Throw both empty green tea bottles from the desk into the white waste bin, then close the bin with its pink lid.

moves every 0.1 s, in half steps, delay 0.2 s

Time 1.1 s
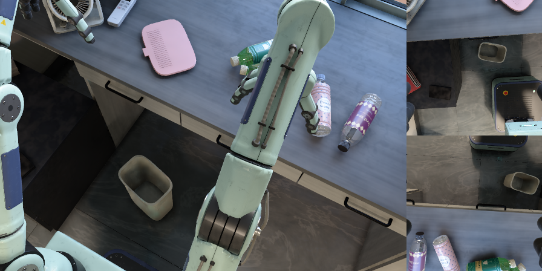C563 R545690361500600500413500549152t500408677i515590678m485590678e515671294 L414691426500600500587500451152t500592677i515409678m485409678e398669352

hold
L517504500t500496500i500504500m500504500
L544510502502502499500t500493500i500508500m500508500
L572518503503504501500t500490500i500510500m500510500
L589522503507508500500t500490500i500510500m500510500
L600526505511514498500t500491500i500510500m500510500
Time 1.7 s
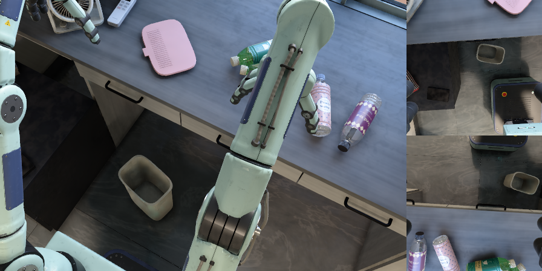C563 R545690361500600500413500549152t500408677i515590678m485590678e515671294 L419693426500600501587500451148t500587677i515416678m485416678e399669352

L607526505515520497500t500492500i500511500m500511500
L612528505518526495500t500494500i500511500m500511500
L613528503522530493500t500494500i500511500m500511500
L610526503522532490500t500494500i500511500m500511500
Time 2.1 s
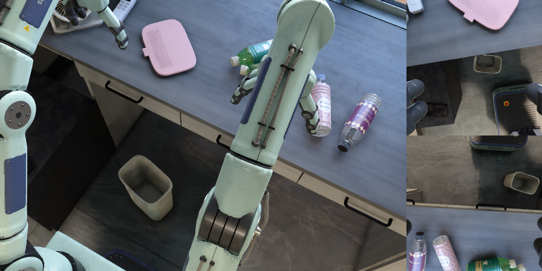C563 R545690361500600500413500549152t500408677i515590678m485590678e515671294 L441699427501600508581504441124t500575677i515429678m485429678e405668349

L609528501524532489500t500493500i500511500m500511500
L609530504523532487500t500492500i500504500m500504500
L608530502522532486500t500492500i500504500m500504500
L609530504520532487500t500491500i500503500m500503500
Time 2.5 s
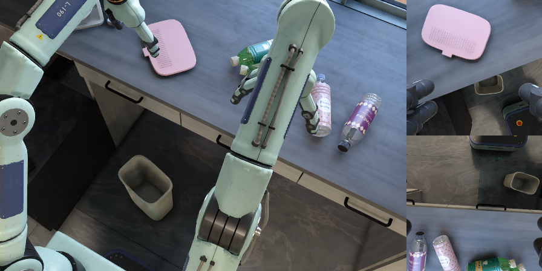C563 R545690361500600500413500549152t500408677i515590678m485590678e515671294 L464705428510597521566510425103t500568677i515442678m485442678e407665345

L609532504520534487500t500502500i500501500m500501500
L610534506519534485500t500495500i500507500m500507500
L605536506519534482500t500501500i500501500m500501500
L604534507517534482500t500496500i500501500m500501500
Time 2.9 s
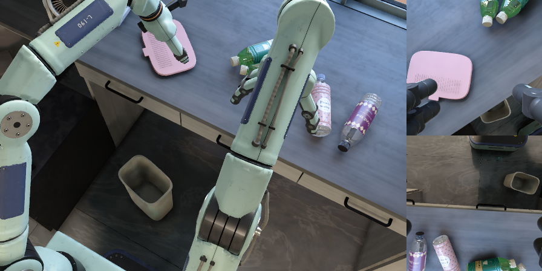C563 R545690361500600500413500549152t500408677i515590678m485590678e515671294 L487712428524592530548515413095t500562677i515444678m485444678e410666344

L604534507517534482500t500496500i500502500m500502500e510524529
L604534507515534480500t500487499i500509499m500509499e512532535
L604536507514534481500t500498500i500499500m500499500
L603538510514534481500
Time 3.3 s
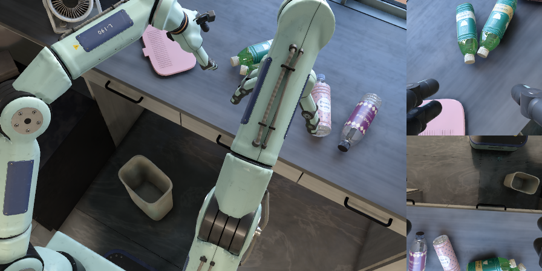C563 R545690361500600500413500549152t500408677i515590678m485590678e515671294 L510719429542585532528521406088t500557677i515447678m485447678e413670349

L604542512513534479500t500505500
L602544511509530482500
L602546511507524486500
L598550509507516488500
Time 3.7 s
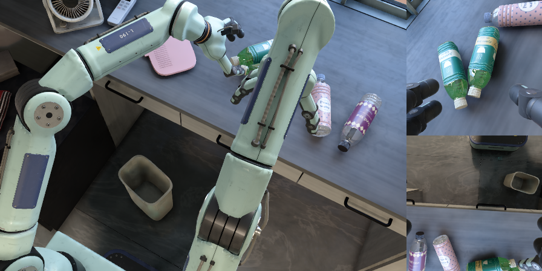C563 R545690361500600500413500549152t500408677i515590678m485590678e515671294 L532727430559576526508526404087t500556677i515446678m485446678e420680357

L591552506503510491500
L572548507
L552544509503502498500
L529532507
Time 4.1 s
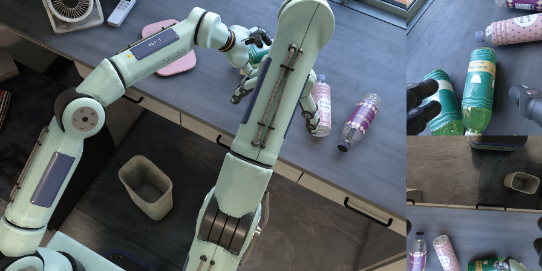C563 R545690361500600500413500549152t500408677i515590678m485590678e515671294 L552737431566572521499528404088t500556677i515446678m485446678e434695362

L512514504
hold
hold
L500502500499500498500
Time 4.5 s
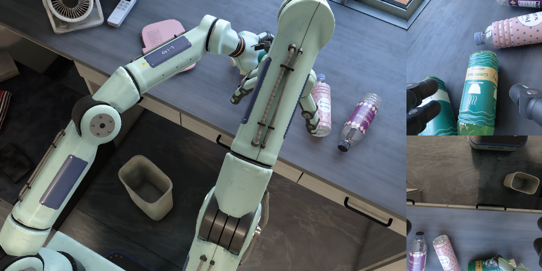C563 R545690361500600500413500549152t500408677i515590678m485590678e515671294 L558743432567571521499530404088t500556677i515446678m485446678e442703362

L505506504499502491500
L513514508500506486500
L516520509500508478500
L517526508499508477500
L516528506500506483500
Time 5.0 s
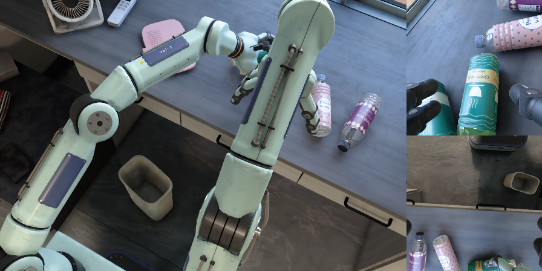C563 R545690361500600500413500549152t500408677i515590678m485590678e515671294 L559744433571568520499529404088t500556677i515446678m485446678e440704364

L515530504
L511522502
hold
hold
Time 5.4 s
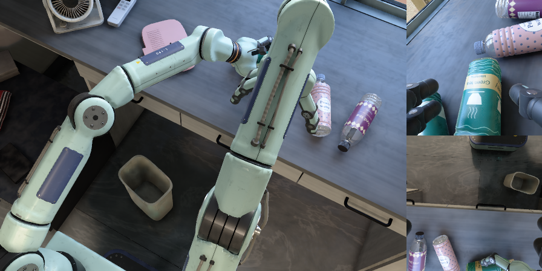C563 R545690361500600500413500549152t500408677i515590678m485590678e515671294 L563750434579560517498529404088t500556677i515446678m485446678e437709369

L499500498
hold
hold
L506514501
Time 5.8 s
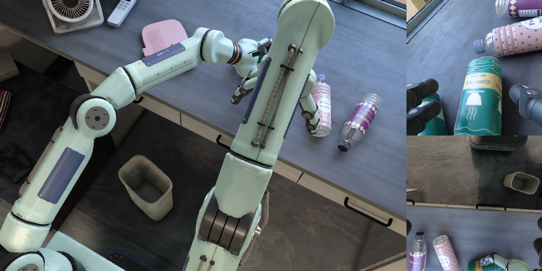C563 R545690361500600500413500549152t500408677i515590678m485590678e515671294 L563751434579559517498529404088t500556677i515446678m485446678e437710369

L513530501
L517540503
L515536504
L513532501
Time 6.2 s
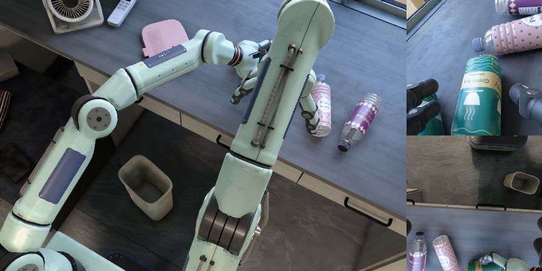C563 R545690361500600500413500549152t500408677i515590678m485590678e515671294 L564754434579559517498529404088t500556677i515446678m485446678e439712369

L510524501
L506514501
hold
hold
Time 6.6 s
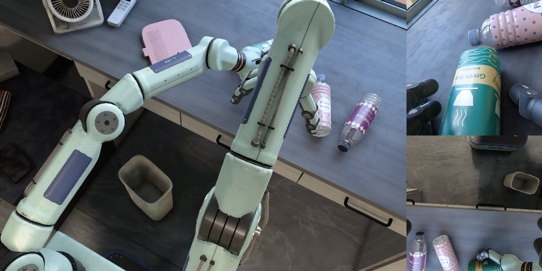C563 R545690361500600500413500549152t500408677i515590678m485590678e515671294 L567761435579559517498529404088t500556677i515446678m485446678e442717369

Lt500499500i500501500m500501500
Lt500495500i500505500m500505500
Lt500492500i500508500m500508500
Lt500489500i500511500m500511500
Lt500489500i500512500m500512500
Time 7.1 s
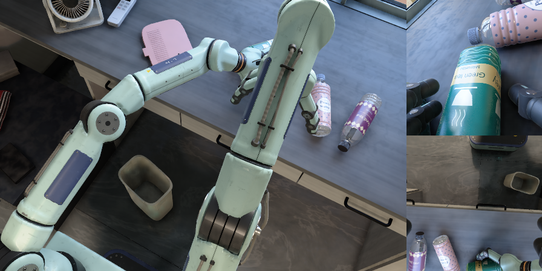C563 R545690361500600500413500549152t500408677i515590678m485590678e515671294 L567761435579559517498529404084t500554677i515448678m485448678e442718369

Lt500488500i500512500m500512500
Lt500488500i500512500m500512500
Lt500489500i500511500m500511500
Lt500492497i500505498m500507498
